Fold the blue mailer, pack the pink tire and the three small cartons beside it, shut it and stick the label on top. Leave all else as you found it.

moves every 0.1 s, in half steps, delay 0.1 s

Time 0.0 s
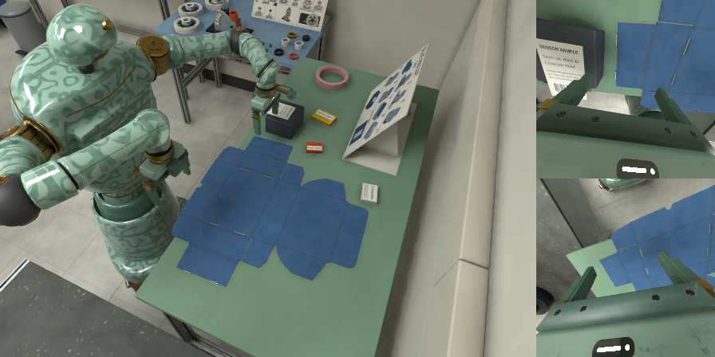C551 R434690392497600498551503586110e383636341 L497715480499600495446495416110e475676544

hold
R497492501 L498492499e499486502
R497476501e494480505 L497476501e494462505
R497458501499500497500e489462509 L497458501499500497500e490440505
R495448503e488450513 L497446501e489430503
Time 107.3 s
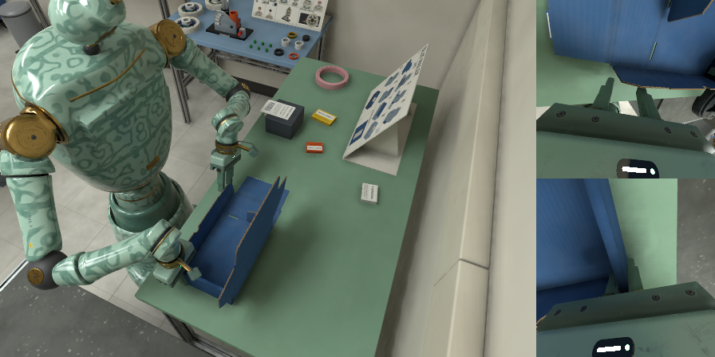C551 R444734344511599499457504410009e369701337 L463731421490591459456459420040e473707507

L516498488
L528498486503500499500
L536498480
L537498474505500497500
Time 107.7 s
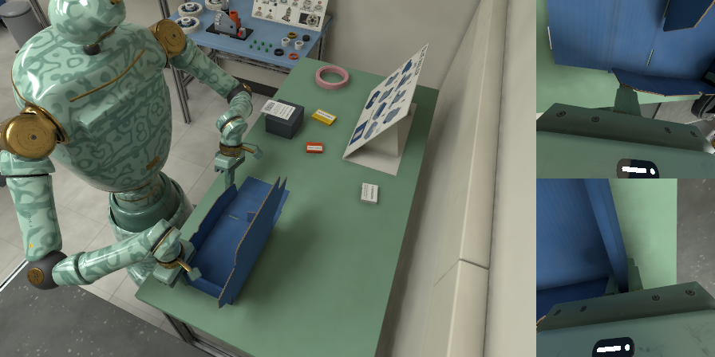C551 R444734344511599499456504410009e369701337 L467731418490591460456460420000e474706504

L534496466
L528494463505498497500e508492454
L521494460
L514494456503500497500
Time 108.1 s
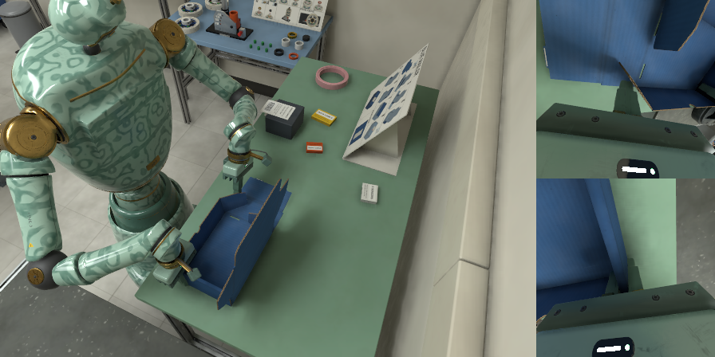C551 R444734344511599499455504411009e369701337 L473730411491592463456463418000e477703497

L504494453503500497500
L497494451504500499500
L491496455505502504500
L487498460506504508500
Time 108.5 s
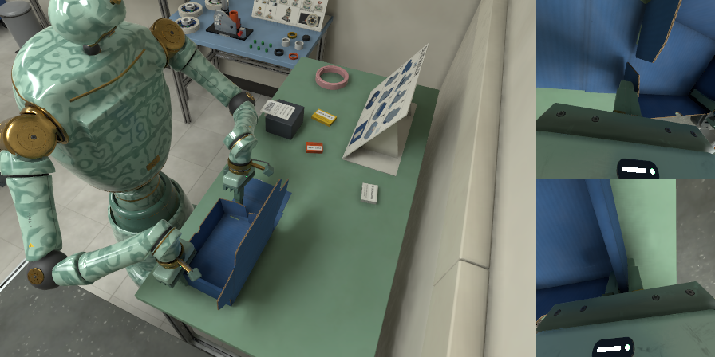C551 R444734344511599498455504411009e369701337 L474729401491594466456466417000e478701486

L485500468509504511500
L481500473508504513500
L477500478508504513500
L474502482510506514500
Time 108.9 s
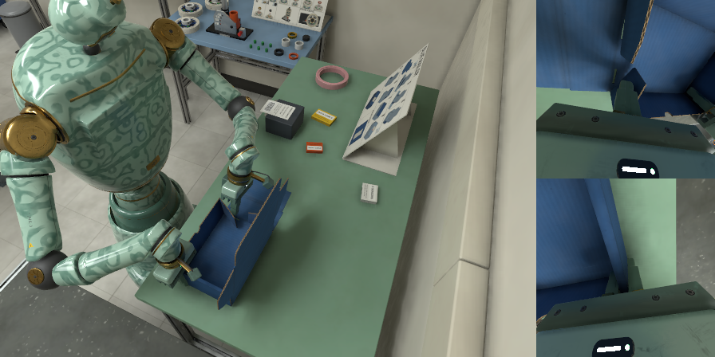C551 R444734343511599498456503410009e369701337 L471729395482594472456467416000e478698476

L474502483510506516500
L477500487508504515500
L482498490507504513500
L486498491506502508500
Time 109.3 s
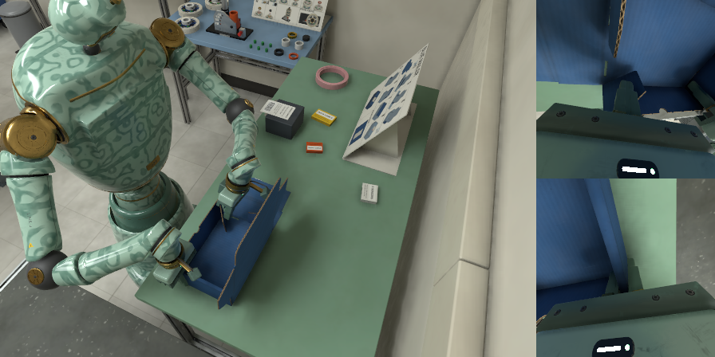C551 R444734343511599498456503410009e369701337 L466729392471594480456469416000e477695469

L491498495
Le495504496
hold
hold
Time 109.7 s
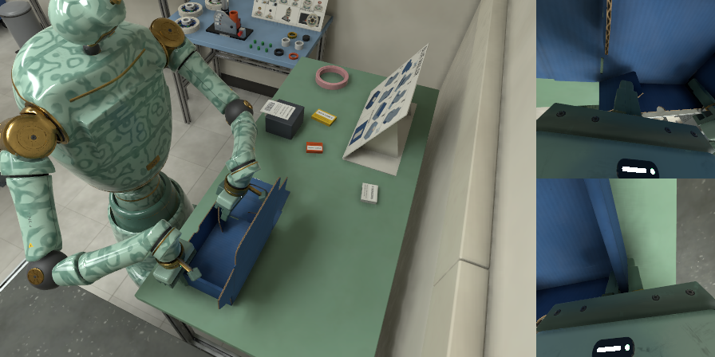C551 R444734344511599499456503410009e369701337 L464729391469593482456469416000e476694467

hold
L496500501499502502500
L492502500501502503500
L488502498
L487500500502500501500
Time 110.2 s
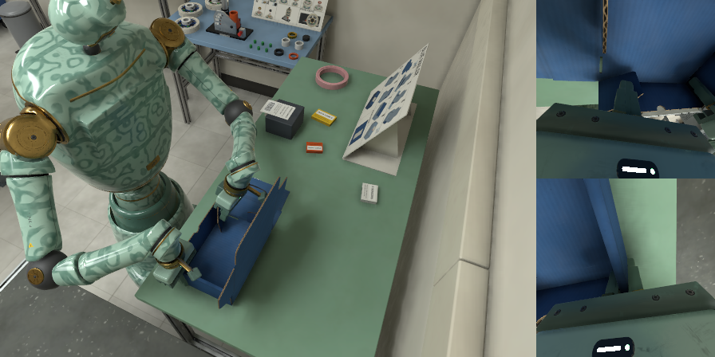C551 R444734344511599499457503410009e369701337 L463729391468593483456469416000e476694466

L485498500503500503500
L485498500
L488500498501502503500
L488500498501502503500
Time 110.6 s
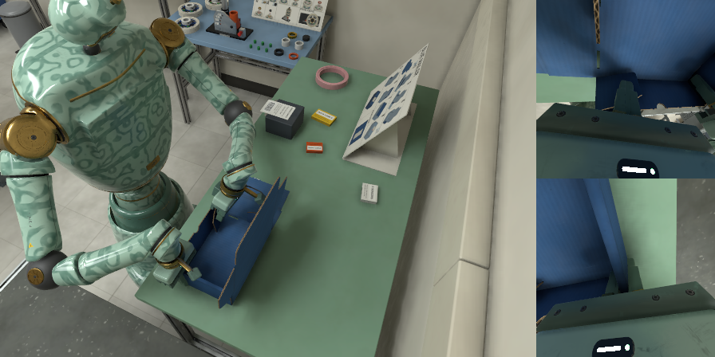C551 R444734344511599499457503410009e369701337 L461729391467593484456470415000e476694466

L488500498
L487500500502500501500
L489502501503500503500
L494500500
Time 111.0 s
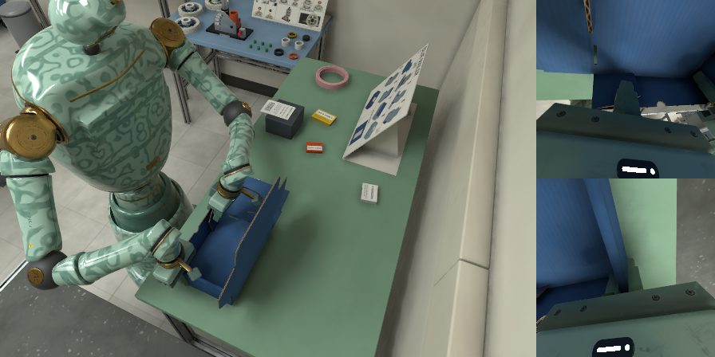C551 R444734344511599499457503410009e369701337 L458729391465593486456470415000e475694465

L496500499
hold
hold
L512494502497498495500
L525486506492498491500
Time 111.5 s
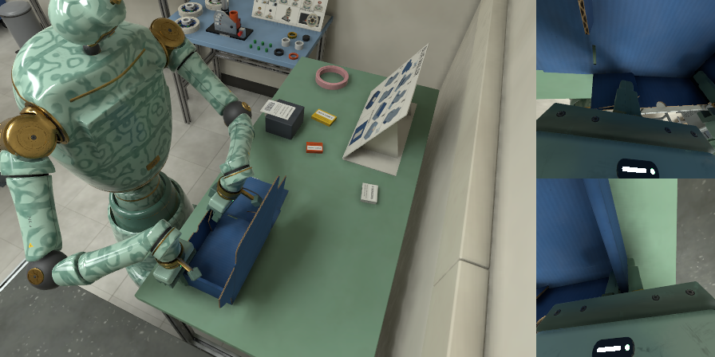C551 R444734344511599499457503410009e369701337 L458729391464592486456471415000e475694464

L543478511487496488500
L551472518485494487500e518504537
L547460525483494488500e520504544
L537452528482496492500e521500548
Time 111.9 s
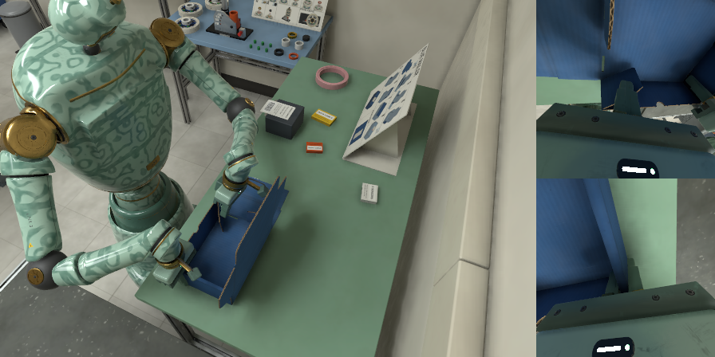C551 R444734344511599499457504410009e369701337 L466725393473594478456467416000e478694470

R500502500 L529448528480496496500e521496546
L525448527481496500500e517498545
R499502497 L528460532483498501500e512504550
R497502497503500499500 L532472537482498503500e504512556
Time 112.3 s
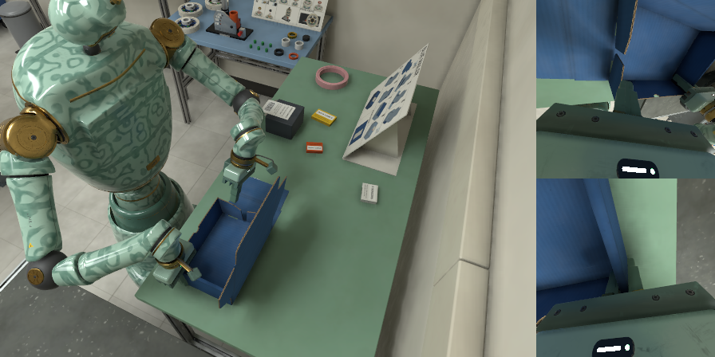C551 R444734344511599499457504410009e369701337 L473715399477590464458457420000e482694480

R497500495 L532486544482498505500
R498500493503500499500 L531492547482498505500
R498500493505500497500 L531494547482498505500
R498498493508500496500 L532494546482498505500
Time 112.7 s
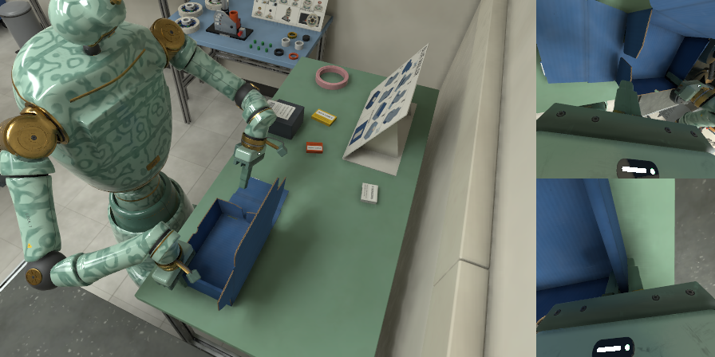C551 R444734342511599500457505410009e368701337 L479711408476584452460446426000e482697493

R498498493508502496500 L532498546484498505500e481522555
R498496493508502496500 L529502547484498505500e478522550
R496498492508500496500 L530514545486498504500e475520547
R495498494506500495500 L533522542489498503500e475518540
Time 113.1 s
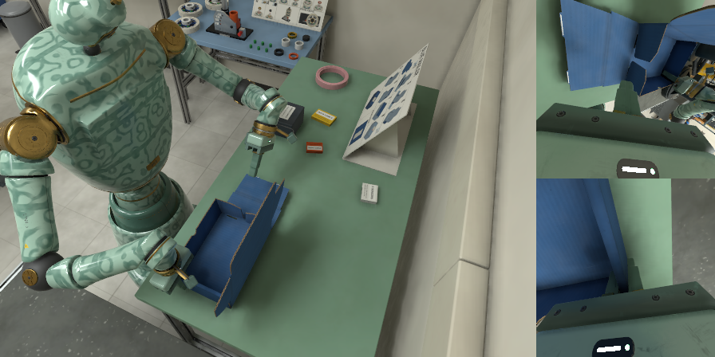C551 R443734341514599505456510411009e366701337 L486711417473576441463435433000e479701505

R495498494505500497500 L533526542491498503500e476516537
R496498492505500497500 L532526544491498503500e477514535
R498498493 L532524546491498503500e477510533
R497500495503500499500 L530526545491498503500e476510530
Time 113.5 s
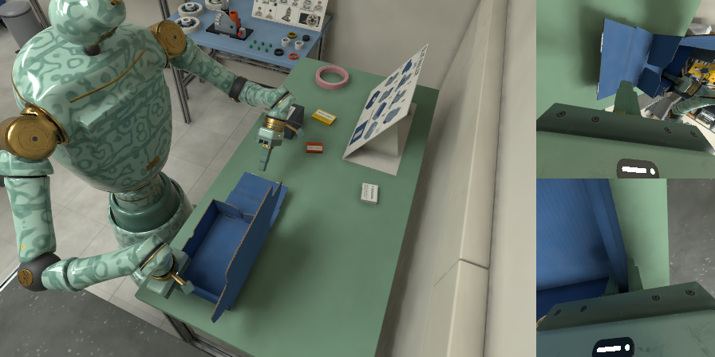C551 R442734339515598509457515411009e364701336 L493716426473570434466429438000e473705513

L524534537491498503500e473516521
R501498498501500498500 L518544524489500503500
L512556508488500505500
R500498500 L508562496486500506500
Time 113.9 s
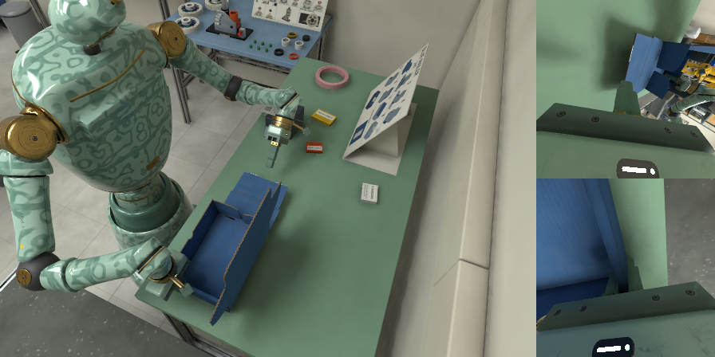C551 R442734338516598510457516411009e364701336 L498723434471564429468424444000e468708518

L502558488487500507500
L496548480490498505500
L482532463495498503500e475524465
L471516451
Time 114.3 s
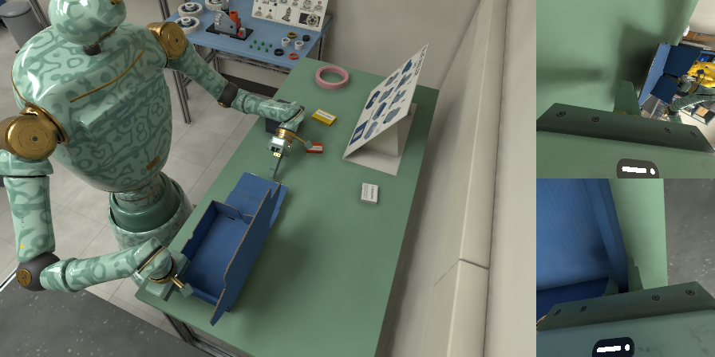C551 R442734338516598510457516411009e364701336 L499735432468556423472417451000e462713514

L473506454500500500500
L481504467
L491502482
hold
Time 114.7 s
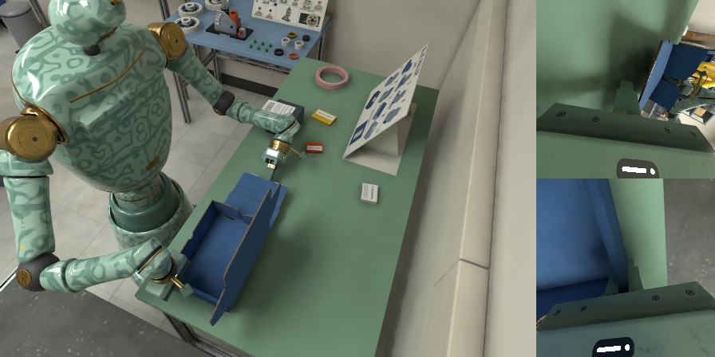C551 R442734338516598510457516411009e364701336 L494738423468555423472417452000e459716507

hold
hold
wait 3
R497496501
hold
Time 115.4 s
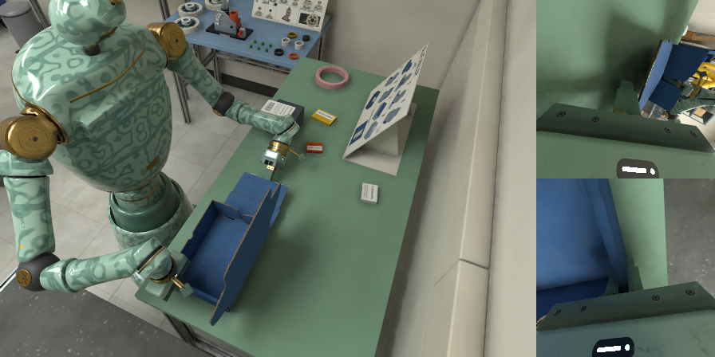C551 R442734338516598510457516411009e364701336 L494738422468555423472417452000e459716507

hold
hold
R500498500500500500500 L499492504
R500498500497500501500 L499482504501500498500
R500498500496500501500 L499474502503500497500
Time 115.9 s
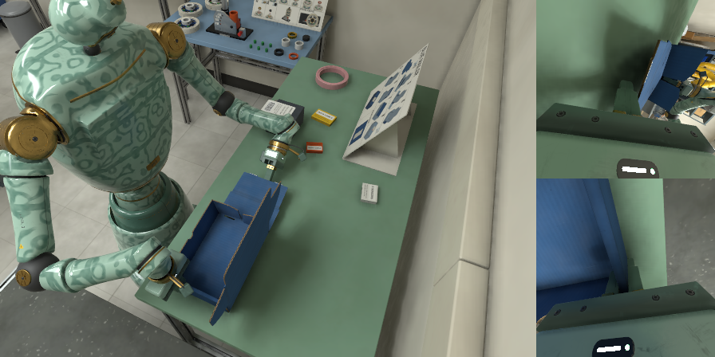C551 R442734338515598509457515411009e364701336 L494737422468555423472417452000e459716507

R500498500493500502500 L497468495505500497500
R499500502491500503500 L495464490507500498500
R499500502491500503500e509504505 L492462487508500496500e518490491
R499500502491500503500 L490464484508500496500
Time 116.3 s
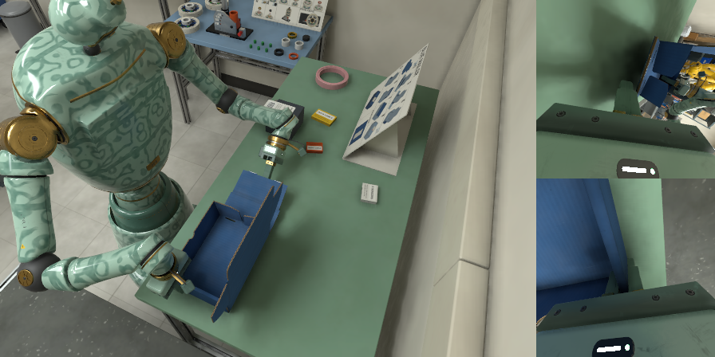C551 R442734338514599504456510411009e365701336 L493730421470559425470420448000e462714508

R499502504492500504500 L490466484508500496500
R501502503492500504500 L491468482508500496500
R501500503 L490470480508500496500
L488472479510500495500
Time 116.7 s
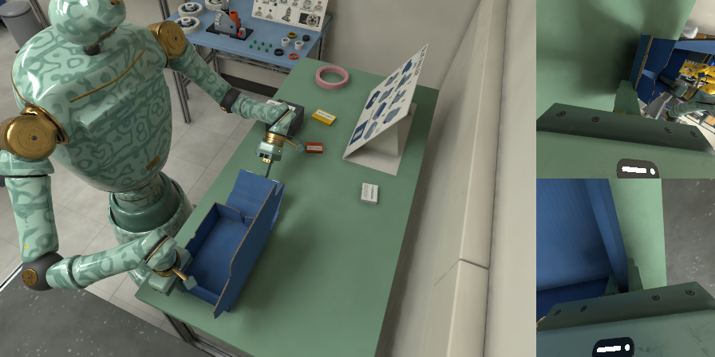C551 R442734339511599499456504410009e366701337 L491723417472565429468424444000e466712506

L488474479512500495500
L486476477512500495500
L487476475512502495500
L485478474513502493500
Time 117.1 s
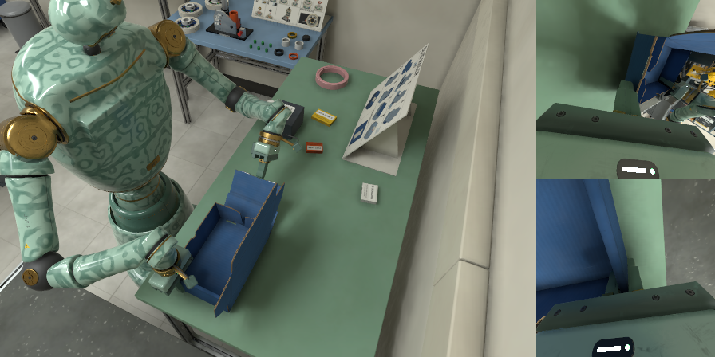C551 R442734339511599499456503410009e367701337 L489718413475571435466430437000e472708502

L485478474511500493500e519482466
L485482474511500493500e515484465
L485486474513500493500
L487490473514500494500
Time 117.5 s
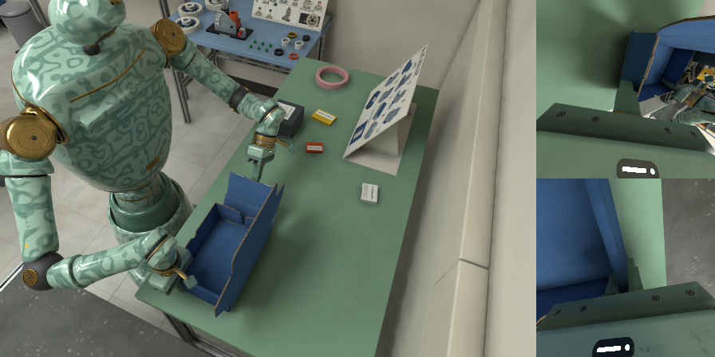C551 R442734339511599499456504410009e367701337 L486714407478578442462438431000e476704496

L489490474513500493500
L489490474513500493500
L487492473513500493500
L486494472513500493500
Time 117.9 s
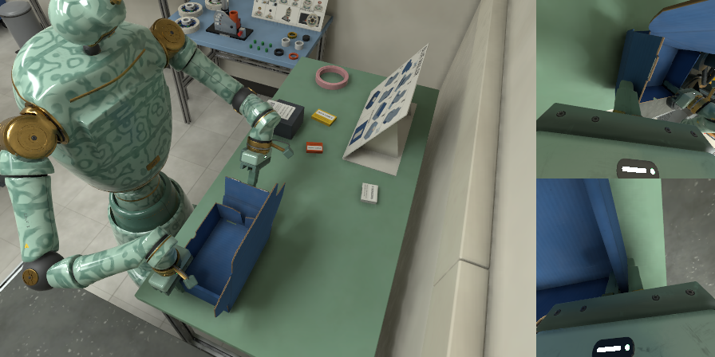C551 R442734339511599499456504410009e367701337 L484712402482585450459447426000e480699488

L486496472513500493500
L486498472513500493500
L487498473513500493500
L489498476514500494500e501480456
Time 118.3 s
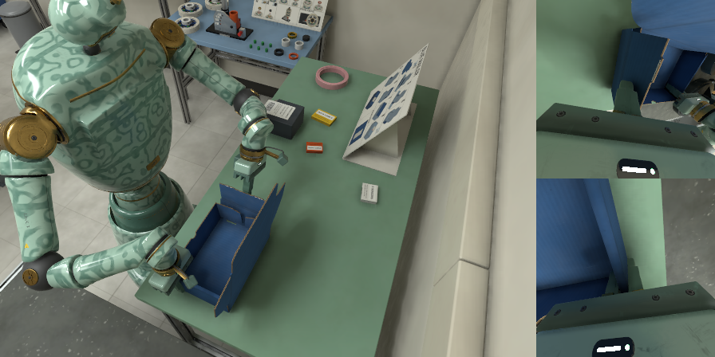C551 R442734339511599499456504410009e367701337 L481712396486590458457456421000e482694480

L488498477514500494500
L490500480513500493500
L492504485513500493500
L493506489513500493500
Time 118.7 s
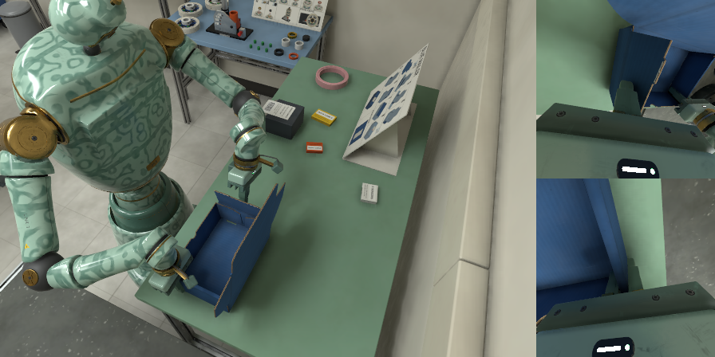C551 R442734339511599499456504410009e367701336 L479712391490594468455467417000e483689472

L492506491513500493500
L494504494510500495500
L495502494508500496500
hold
